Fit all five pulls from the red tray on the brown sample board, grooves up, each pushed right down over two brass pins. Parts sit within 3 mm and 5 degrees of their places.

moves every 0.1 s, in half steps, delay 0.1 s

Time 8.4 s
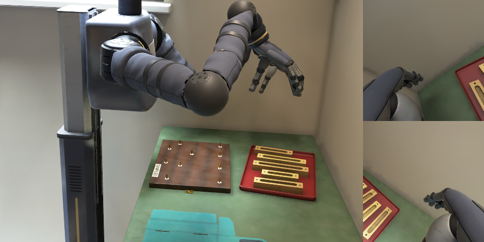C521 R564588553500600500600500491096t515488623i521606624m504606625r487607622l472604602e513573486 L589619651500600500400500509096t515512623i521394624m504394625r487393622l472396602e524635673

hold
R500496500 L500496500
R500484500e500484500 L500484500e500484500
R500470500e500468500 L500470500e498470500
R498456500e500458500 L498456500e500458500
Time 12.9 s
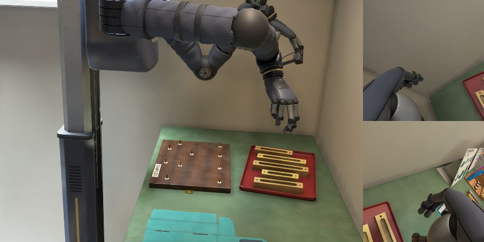C521 R575621564500600500530500405037t515521624i524572625m506573625r490541565l479539559e537544518 L589589651500600500400500509096t515512623i521394624m504394625r487393622l472396602e524605673

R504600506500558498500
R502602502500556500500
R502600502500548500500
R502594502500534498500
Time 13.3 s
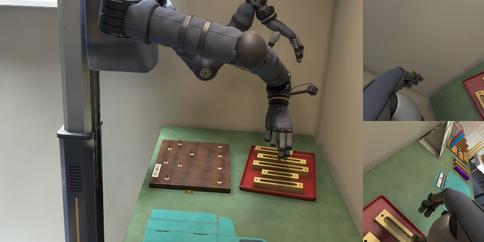C521 R576640565500600500493500400040t515519624i524574625m506574625r490541566l479539559e540559530 L589589651500600500400500509096t515512623i521394624m504394625r487393622l472396602e525605673

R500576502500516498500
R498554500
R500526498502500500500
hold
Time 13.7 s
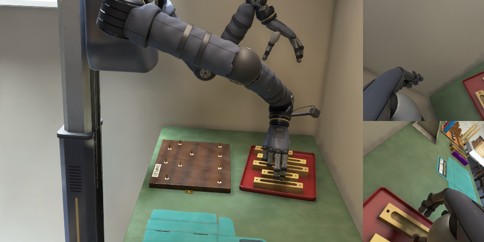C521 R577657565500600500478500402040t515519624i524574625m506574625r490541566l479539559e538570537 L589589651500600500400500509096t515512623i521394624m504394625r487393622l472396602e525605673

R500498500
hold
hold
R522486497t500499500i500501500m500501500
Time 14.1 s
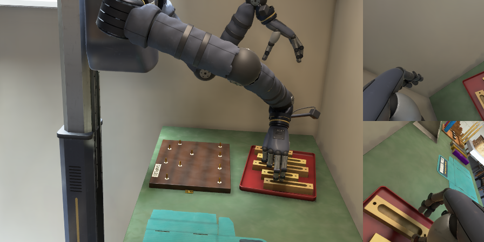C521 R577657565500600500478500402040t515519624i524574625m506574625r490541566l479539559e538570537 L589589651500600500400500509096t515512623i521394624m504394625r487393622l472396602e525605673

R542478496
R540494496
R524516499
R512516499
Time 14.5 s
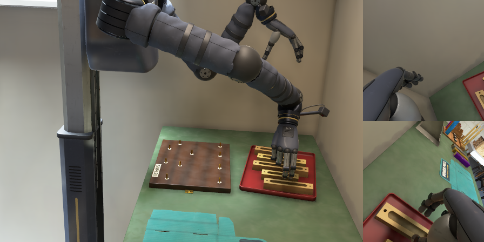C521 R583656565500600500478500403042t515518624i524575625m506575625r490541566l479539559e539569540 L589589651500600500400500509096t515512623i521394624m504394625r487393622l472396602e525605673

hold
hold
R498500500
R500502500
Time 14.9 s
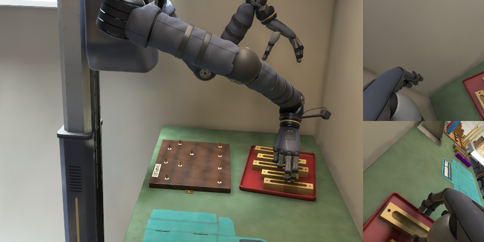C521 R584657564500600500478500402042t515518624i524575625m506575625r490541566l479539559e539571542 L589589651500600500400500509096t515512623i521394624m504394625r487393622l472396602e525605673

R500514500
R500528500
R498532500
R498526500
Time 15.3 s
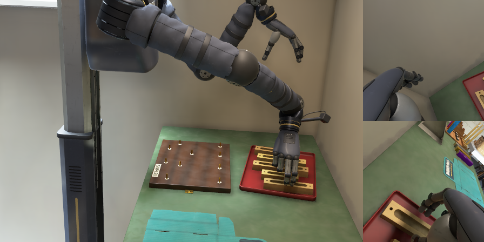C521 R584661565500600500478500402042t515518624i524575625m506575625r490541566l479539559e538573544 L589589651500600500400500509096t515512623i521394624m504394625r487393622l472396602e525605673

R500514496
R498508494
R498510496
R498514498t500504500i500496500m500496500
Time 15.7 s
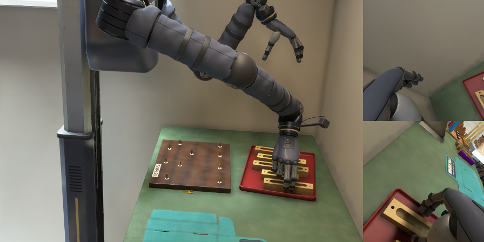C521 R584664564500600500478500402042t515518624i524575625m506575625r490541566l479539559e537575545 L589589651500600500400500509096t515512623i521394624m504394625r487393622l472396602e525605673

R500512500m500495500
R500508500t500504500i500496500m500495500
Rt500504500i500496500m500495500
Ri500496500m500495500
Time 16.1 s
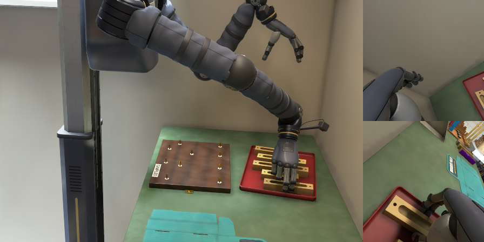C521 R584666564500600500478500402034t515522624i524571625m506570625r490541566l479539559e537576546 L589589651500600500400500509096t515512623i521394624m504394625r487393622l472396602e525605673

Rt500498500i500496500m500499500
Rt500499500i500501500m500499499
Rt501508499i499498500m500496499r500500499
R500498500t501517496i499494498m499492497r500500497l500500497
R500492500t502521495i499491498m499490497
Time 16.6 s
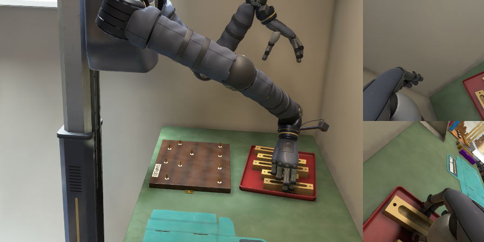C521 R584666564500600500478500402031t515523624i523569625m507568625r490540566l479539559e537576546 L589589651500600500400500509096t515512623i521394624m504394625r487393622l472396602e525605673

R500476500t501519495m499490496r500500497
R498454500t501519495i499490497m500489496r500500497l501501498
R486430507l501501498
R465418514r500500497l501501498
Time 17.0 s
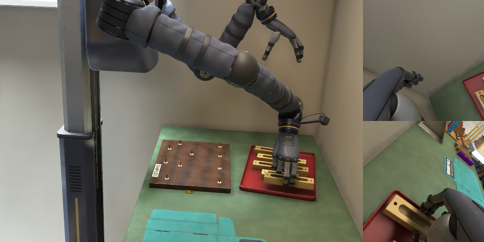C521 R584661564500600500478500402029t515524624i523568625m506568625r490540562l479540556e538573543 L589589651500600500400500509096t515512623i521394624m504394625r487393622l472396602e525605673

R429434529i499491498r500500497l500500498
R398458543500498500500
R380482549500496502500r500501497l500500498
R378494551498494502500
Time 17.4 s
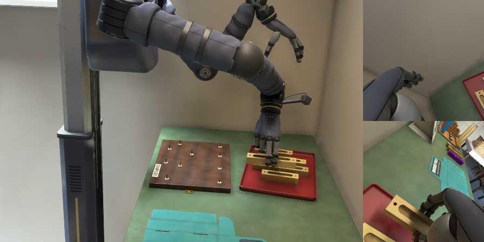C521 R567647571501600500479501402029t515524624i523568625m506567625r490540559l479540553e539565534 L589589651500600500400500509096t515512623i521394624m504394625r487393622l472396602e525605673

R376502551498492502500
R376502553500490502500r500501499l500501499e499516526
R374502552500490502500e502510540
R376504551500492502500
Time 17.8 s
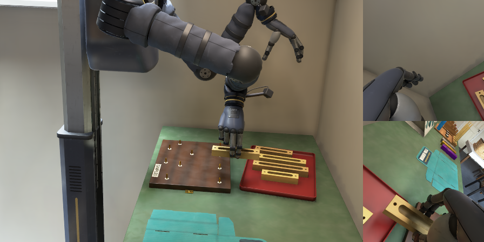C521 R542647582500600500485500401029t515524624i523568625m506567625r490542557l478541552e538568536 L589589651500600500400500509096t515512623i521394624m504394625r487393622l472396602e525605673

R388514547500492502500r499501499l500501499
R406526538
R445538522500498500500
R478542509
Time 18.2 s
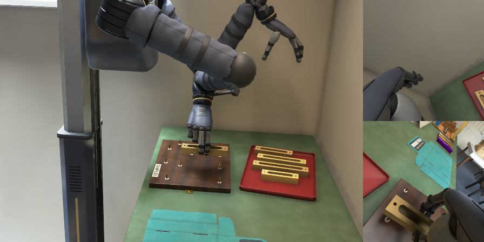C521 R520651591500600500490500400029t515524624i523568625m506567625r490542556l478542551e537575546 L589589651500600500400500509096t515512623i521394624m504394625r487393622l472396602e524605673

R496528502
R500510500
hold
hold
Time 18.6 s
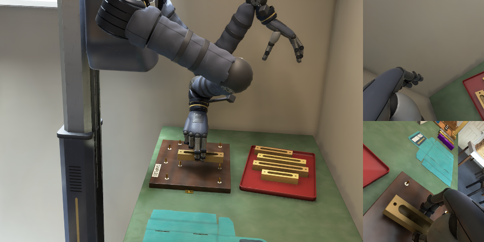C521 R519656591500600500490500400029t515524624i523568625m506567625r490542556l478542551e535579548 L589589651500600500400500509096t515512623i521394624m504394625r487393622l472396602e524605673

R498504500500496502500
R498508498
R498510500500496500500
R500510500
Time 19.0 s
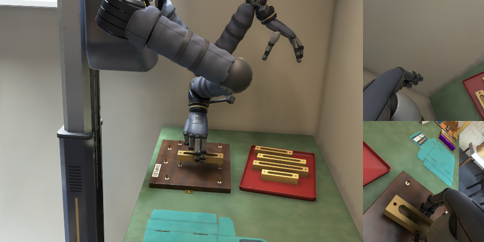C521 R519657591500600500492500400029t515524624i523568625m506567625r490542556l478542551e535579548 L589589651500600500400500509096t515512623i521394624m504394625r487393622l472396602e524605673

R500510500
R500510498
R500512500
R500510500
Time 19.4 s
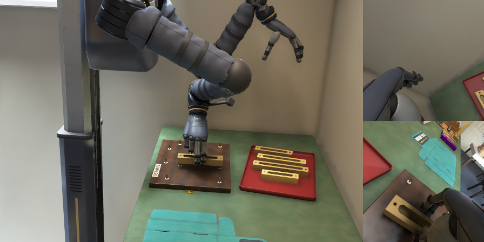C521 R519659591500600500493500400029t515524624i523568625m506567625r490542556l478542551e535580549 L589589651500600500400500509096t515512623i521394624m504394625r487393622l472396602e524605673

R500506500
hold
hold
hold
R500504500
